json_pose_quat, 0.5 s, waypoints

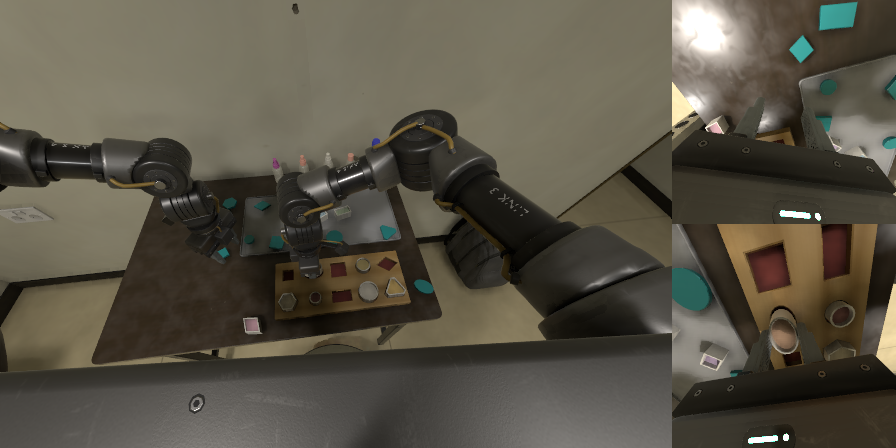R 401 49 55, 0 0 -100, -100 -7 0, 36. L 439 272 111, 0 0 -100, 91 -41 0, 52. Base. Camera 121 -4 689, 56 -3 -83, -5 -100 0
{"right": {"position": [0.401, 0.049, 0.055], "rotation": [0.003, 0.730, -0.683, 0.000], "gripper": 0.036}, "left": {"position": [0.439, 0.272, 0.111], "rotation": [0.002, 0.840, 0.542, 0.001], "gripper": 0.052}, "base": [0.000, 0.000, 0.000]}

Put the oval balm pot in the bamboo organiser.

{"right": {"position": [0.402, 0.048, 0.049], "gripper": 0.028}, "left": {"rotation": [0.000, 0.840, 0.543, 0.002]}}
